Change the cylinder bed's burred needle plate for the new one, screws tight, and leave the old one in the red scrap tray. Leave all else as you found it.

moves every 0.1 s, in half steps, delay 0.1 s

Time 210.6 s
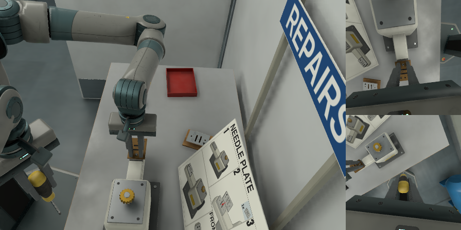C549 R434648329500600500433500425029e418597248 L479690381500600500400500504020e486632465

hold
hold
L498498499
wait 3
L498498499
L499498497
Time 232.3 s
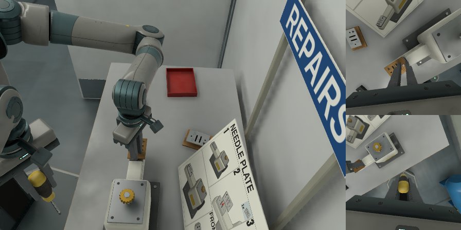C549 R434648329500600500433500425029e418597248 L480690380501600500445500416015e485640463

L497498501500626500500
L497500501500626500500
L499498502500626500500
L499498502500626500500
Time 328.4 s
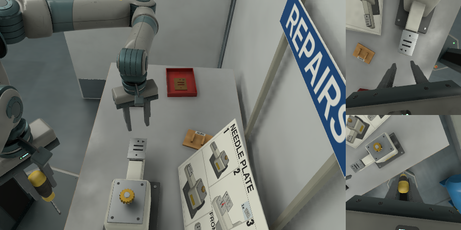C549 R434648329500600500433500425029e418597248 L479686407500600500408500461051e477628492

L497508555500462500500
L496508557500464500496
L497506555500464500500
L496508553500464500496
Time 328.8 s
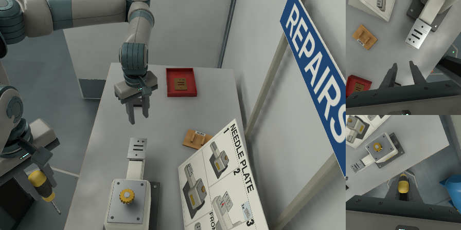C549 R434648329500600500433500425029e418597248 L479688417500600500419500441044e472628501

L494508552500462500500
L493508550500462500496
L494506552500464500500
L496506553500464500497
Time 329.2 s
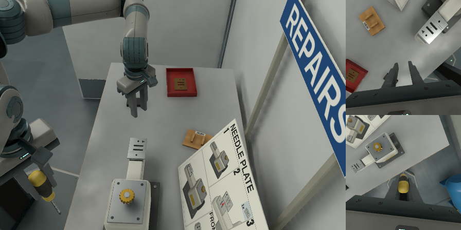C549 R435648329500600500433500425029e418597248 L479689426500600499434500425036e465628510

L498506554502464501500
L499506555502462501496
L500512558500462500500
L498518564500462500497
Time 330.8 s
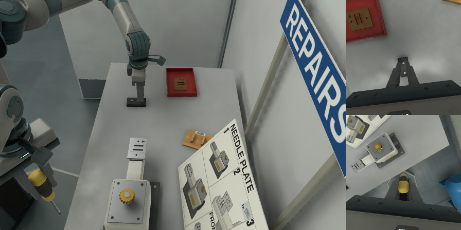C549 R435648329500600500433500425029e418597248 L477710463499600500499500400020e436625535

hold
hold
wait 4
L498496496
hold
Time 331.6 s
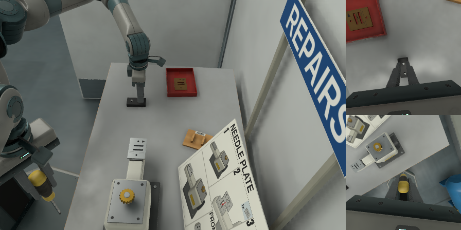C549 R435648329500600500433500425029e418597248 L478711463500600500500500400020e436625535

hold
L498498499
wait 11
L500502500
L500504500
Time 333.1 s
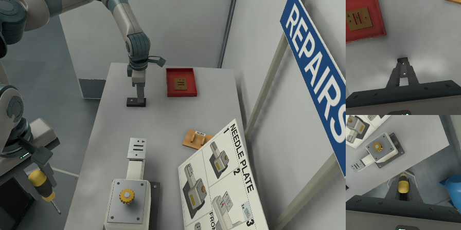C549 R435648329500600500433500425029e418597248 L478711462500600500500500400020e437625535

L502506501
L500506500
L500506500
hold
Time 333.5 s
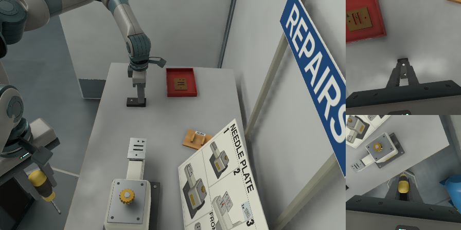C549 R435648329500600500433500425029e418597248 L478712463500600499499499400020e437625535

L497500501
L496500499
hold
L497500501
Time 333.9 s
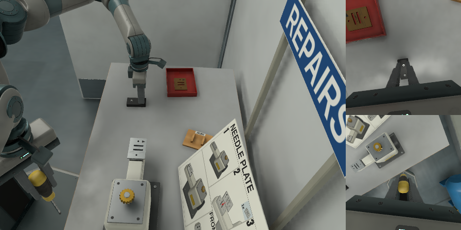C549 R435648329500600500433500425029e418597248 L478713463500600500499500400020e437626535

L497502501
hold
hold
L498500499
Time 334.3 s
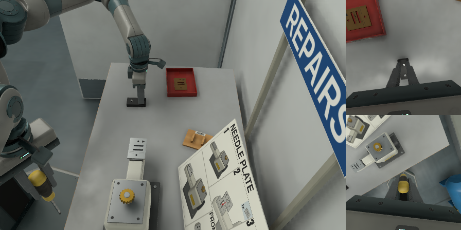C549 R435648329500600500433500425029e418597248 L478713463500600500499500400020e437626535

hold
L498502499
hold
hold
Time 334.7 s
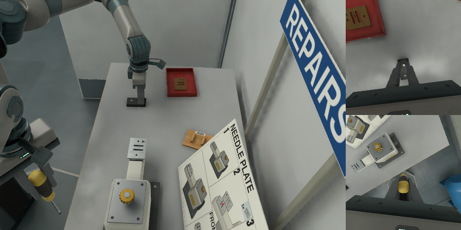C549 R434648329500600500433500425029e418597248 L478714463500600500500500400020e437626535

L498498499
hold
hold
hold
hold
hold
hold
L499496497
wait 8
L496498499
hold
hold
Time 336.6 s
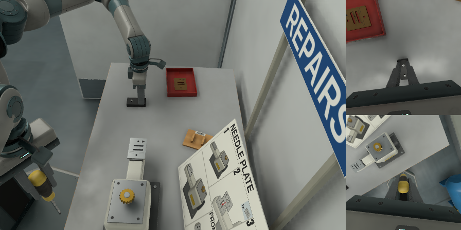C549 R435648329500600500433500425029e418597248 L478713463500600500500500400020e437626535

hold
L498496499501500498480
hold
hold
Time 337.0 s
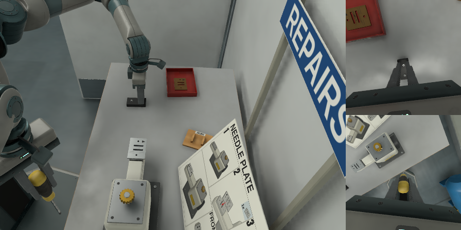C549 R435648329500600500433500425029e418597248 L478713463500600500500500400008e437626535

L497498498500500500500
hold
hold
L497494501
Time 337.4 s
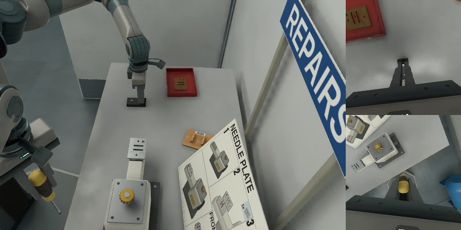C549 R435648329500600500433500425029e418597248 L478713463500600500500500400008e437626535

L497490501
L497482501
L497476498
L497472498
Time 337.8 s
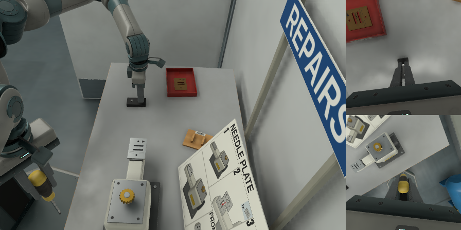C549 R435648329500600500433500425029e418597248 L478712463500600500500500400008e437625535

L498472496
L498476496
L499484497
L500490500
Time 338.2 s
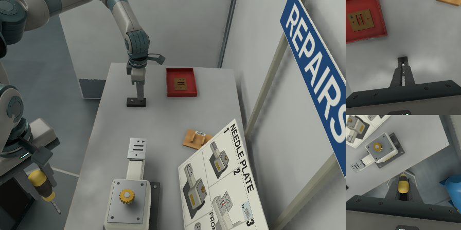C549 R435648329500600500433500425029e418597248 L477708462500600500500500400008e436624535

hold
hold
hold
L496496495
L498492489
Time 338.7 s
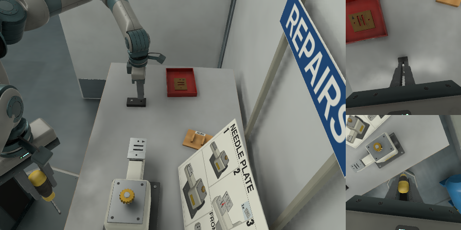C549 R435648329500600500433500425029e418597248 L478707463500600500500500400008e436624535

L499484480
L498474470500502500500
L498466460
L498460453500504500500
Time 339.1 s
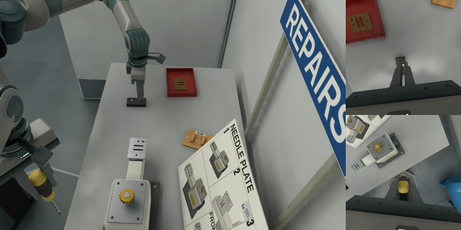C549 R435648329500600500433500425029e418597248 L478704459500600500499500400008e438625534

L497452443
L499448437500504500500
L498446434
L498446434500504500500
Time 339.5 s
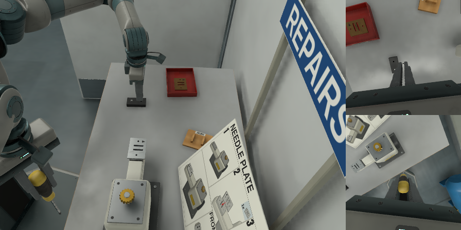C549 R435648329500600500433500425029e418597248 L478698451500600500497500400008e445626529

L498446434
L499448432500504500500
L500458428e564500440
L499470422
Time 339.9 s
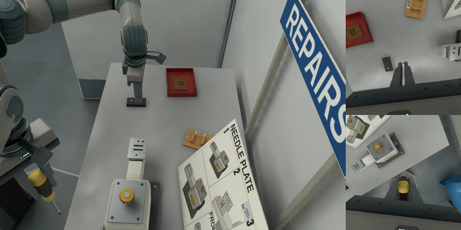C549 R435648329500600500433500425029e419597248 L478689440500600500495500400008e455627521

L499480418
L501486416
L499490415
L499492415
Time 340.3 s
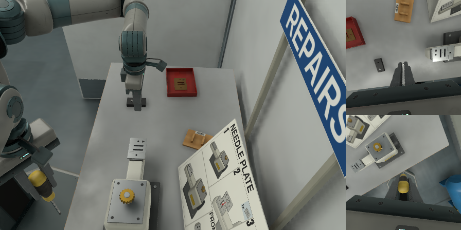C549 R435648329500600500433500425029e418597248 L478684424500600500495500400008e466628509

L502492415
L504492414
L503492416
L502492417
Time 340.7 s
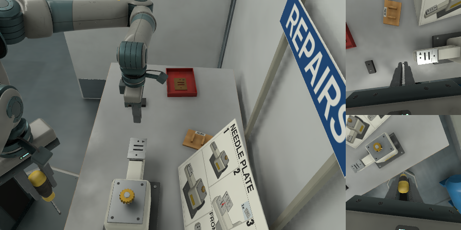C549 R434648329500600500433500425029e418597248 L479683409500600500495500400008e475630495

L502494425e536488425
L503498435e530474441
L503506452e520482456
L501514469e511496473
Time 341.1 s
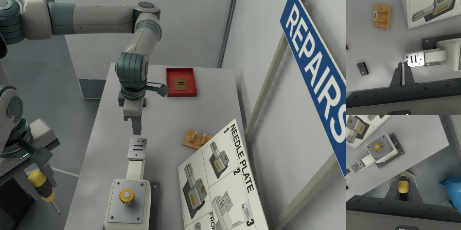C549 R434648329500600500433500425029e418596248 L480683397500600500495500400008e482629481

L500518486
L500514493
L499508497
hold
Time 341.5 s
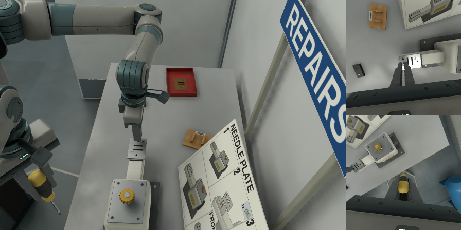C549 R434648329500600500433500425029e418597248 L480686394500600500495500400008e483629478

hold
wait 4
L498498503
hold
hold
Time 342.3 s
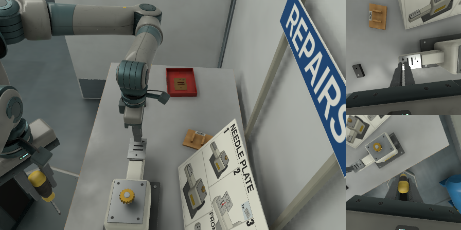C549 R434648329500600500433500425029e418596248 L480686394500600500495500400008e483629478

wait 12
L498500499
L498502499
L498504499
hold
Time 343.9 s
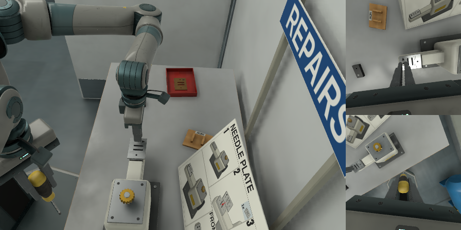C549 R434648329500600500433500425029e418596248 L480686394500600500495500400008e483629478

L498502499
hold
L497502501
hold
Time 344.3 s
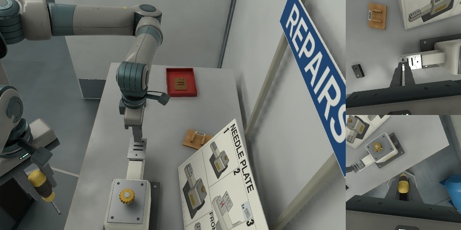C549 R434648329500600500433500425029e418597248 L480687394500600500495500400008e483630478

L499502502
hold
hold
L497500501
L497502501
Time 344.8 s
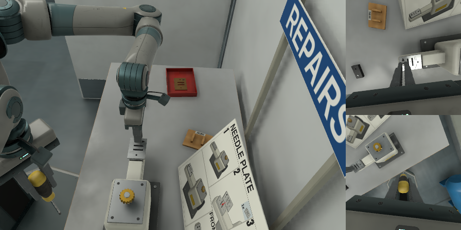C549 R434648329500600500433500425029e418596248 L480688394500600500495500400008e483630478

hold
L498502499
L497502501
L497502501
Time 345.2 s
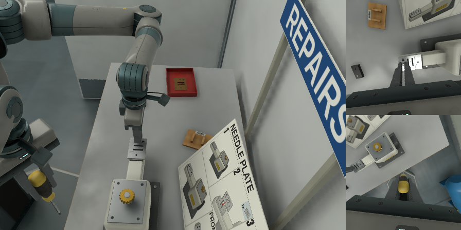C549 R434648329500600500433500425029e418597248 L480688394500600500495500400008e483630478

L497502501
hold
L497502501
L497502501
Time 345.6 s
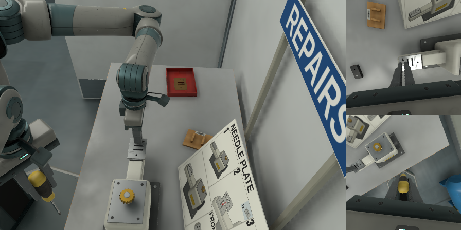C549 R434648329500600500433500425029e418597248 L480689394500600499495499400008e483631478

hold
L497498501
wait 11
L499498502500502500500
L499498502500516500500
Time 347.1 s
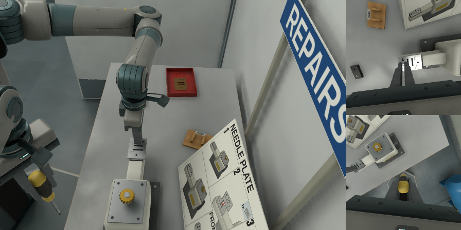C549 R434648329500600500433500425029e418596248 L480689394500600500495500400008e483631478

L499498502500532500500
L499498502500552500500
L499498502500568500500
L499498502500582500500
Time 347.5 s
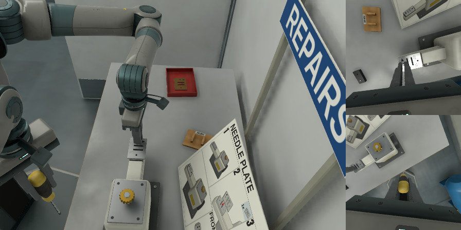C549 R434648329500600500433500425029e418596248 L480689394500600500479500402008e483631478

L499498502501588498500
L499498502501594498500
L499498502501596498500
L499498502500598500500
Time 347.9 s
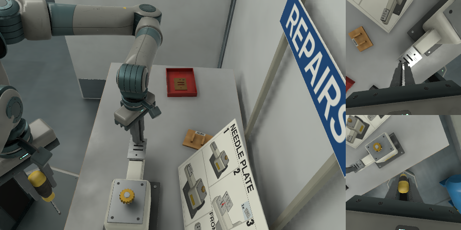C549 R434648329500600500433500425029e418596248 L480689394500600500434500425008e483630478

L497498501500598500500e502488497
L497500501501600498500
L497500501501600498500
L497500501500598500500
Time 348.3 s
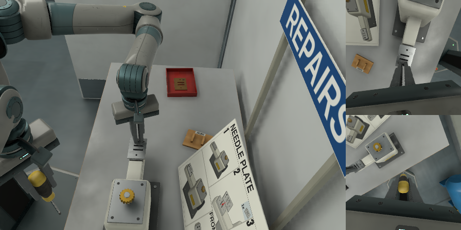C549 R434648329500600500433500425029e418596248 L480689394500600500403500474007e483628478

L497500501502594501500
L496500502502590501500
L496500502500584500500
L496500502500578500500
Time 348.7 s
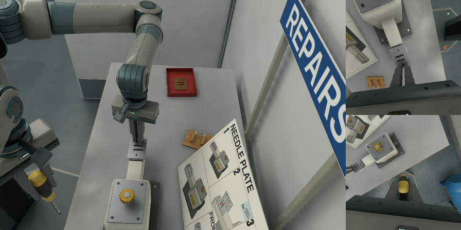C549 R434648329500600500433500425029e418597248 L480689394500600500405500531007e483627478

L496498502500568500500
L496498502500554500500
L494498501500540500500e502490501
L494498501500524500500
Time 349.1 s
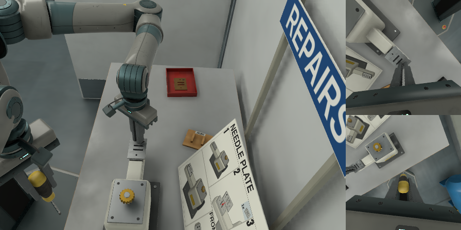C549 R435648329500600500433500425029e418596248 L480689394500600500426500567007e483626478

hold
hold
hold
hold
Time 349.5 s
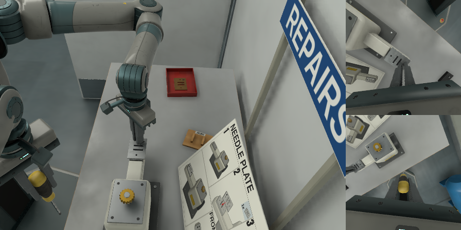C549 R435648329500600500433500425029e418596248 L480689394501600500433500575007e483625479

hold
hold
hold
hold
hold
L497498501
hold
hold
L497498501500500500504
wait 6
L497498501500506500500
L497498501500518500500
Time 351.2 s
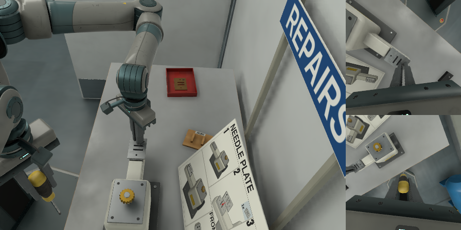C549 R434648329500600500433500425029e418597248 L480689394500600500434500575008e484625478

L497498501500530500500
L497498501500536500500
L497498501500538500500
L497498501500538500500
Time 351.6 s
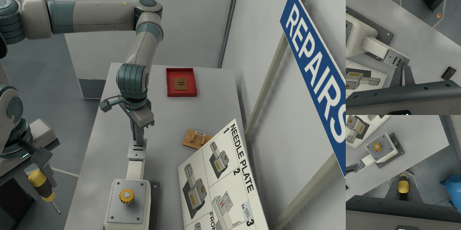C549 R434648329500600500433500425029e418597248 L480689394501600500445500583008e484624478

L497498501500540500500
L497498501500540500500
L497498501500538500500
L497498501502538501500
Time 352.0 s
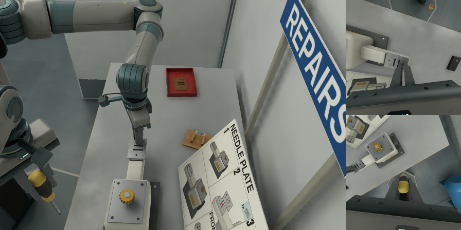C549 R434648329500600500433500425029e418597248 L480689394501600500466500594008e484624479

L497498501502538501500
L497498501500538500500
L497498501500538500500
L497498501500538500500
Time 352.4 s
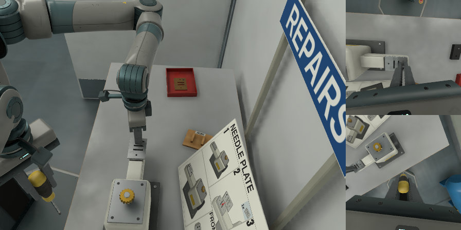C549 R435648329500600500433500425029e418597248 L480689394500600500488500599008e484624478

L497498501500540500500
L497498501500540500500
L497498501500538500500
L497498501500538500500
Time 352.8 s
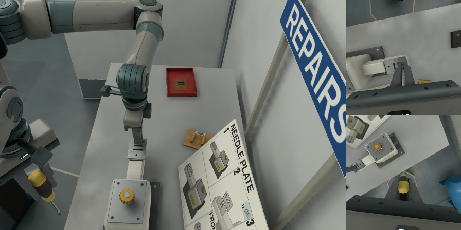C549 R434648329500600500433500425029e418597248 L480689394500600500512500599008e484624478

L497498501500532500500
hold
hold
hold
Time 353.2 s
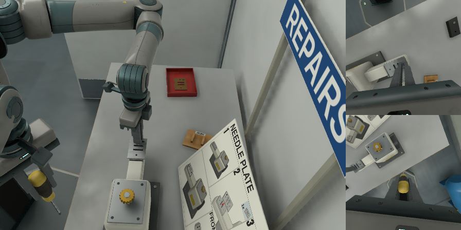C549 R434648329500600500433500425029e418597248 L480689394501600500530500595008e484623478

hold
L497498501500506500500
L497498501500532500500
L497498501500562500500
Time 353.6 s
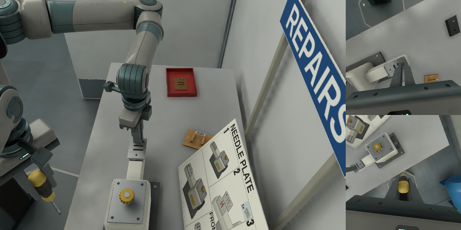C549 R434648329500600500433500425029e418597248 L480689394501600500532500595008e484623478

L497498501500584500500
L497498501500594500500
L497498501502598501500
L497498501502592501500
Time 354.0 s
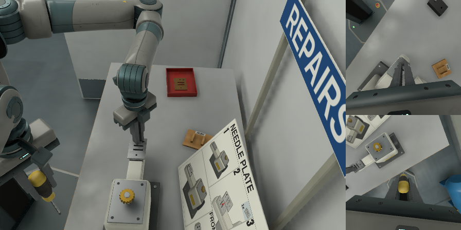C549 R434648329500600500433500425029e418597248 L480689394501600500574500568008e484623479

L497498501500564500500
L497498501500534500500
hold
hold
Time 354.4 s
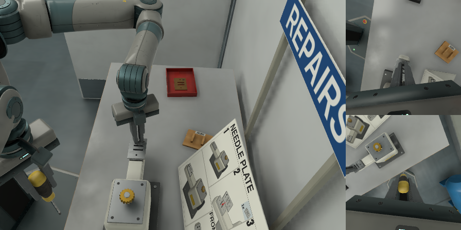C549 R434648329500600500433500425029e418597248 L480689394500600500593500538008e484622478

hold
hold
L497498501500500500514
L497498501500500500507
hold
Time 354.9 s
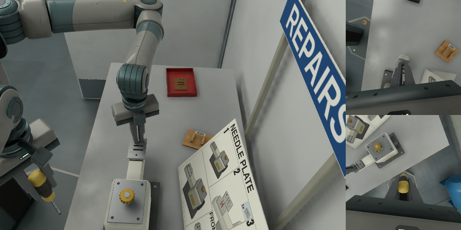C549 R434648329500600500433500425029e418597248 L480689394500600500593500537008e484622478

hold
hold
hold
L500498500500478500500
L498498499500438500500
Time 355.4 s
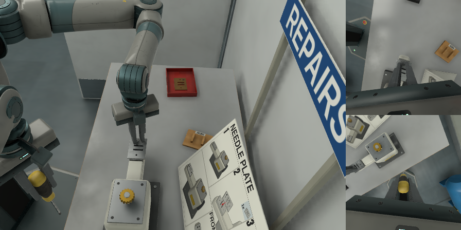C549 R434648329500600500433500425029e418597248 L480689394500600500593500537015e484622478

L497498501500402500500
L497498501498382499500
L499498502498376499500
L499498502500376500500
